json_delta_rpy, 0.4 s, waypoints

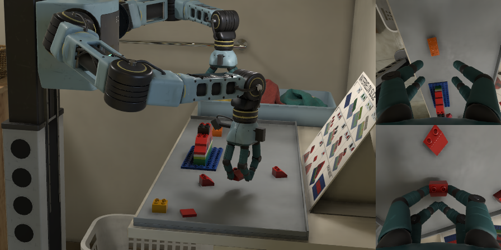R 504 -233 56, 0 0 -100, 45 89 0, 25, tips 19 -20 130, 19 21 131, -19 5 130, -19 -4 130. L 411 249 155, 0 0 -100, 99 -17 0, 55, tips 19 35 131, 19 -36 131, -19 -35 131, -19 36 131. Base. Camera 552 -1675 559, -12 96 -26, 99 13 3

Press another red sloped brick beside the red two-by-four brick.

{"right": {"position": {"x": 0.2, "y": 0.0, "z": 3.5}, "rotation": {"roll": 0.0, "pitch": 0.1, "yaw": 0.0}, "grip": 0.09, "thumb": {"thumb_x": 0.0, "thumb_y": 26.2, "thumb_z": -11.3}, "index": {"index_x": 0.0, "index_y": -43.0, "index_z": -27.0}, "middle": {"middle_x": 0.0, "middle_y": -18.0, "middle_z": -16.0}, "ring": {"ring_x": 0.0, "ring_y": 17.8, "ring_z": -15.8}}, "left": {"position": {"x": 0.0, "y": 0.9, "z": 0.5}, "rotation": {"roll": 0.0, "pitch": -0.1, "yaw": 0.5}, "thumb": {"thumb_x": 0.0, "thumb_y": 0.2, "thumb_z": 0.0}, "index": {"index_x": 0.0, "index_y": 0.1, "index_z": 0.0}, "middle": {"middle_x": 0.0, "middle_y": -0.1, "middle_z": -0.5}, "ring": {"ring_x": 0.0, "ring_y": -0.4, "ring_z": 0.0}}, "base": {"forward": -0.1, "left": -0.2, "turn_left": 0.0}}
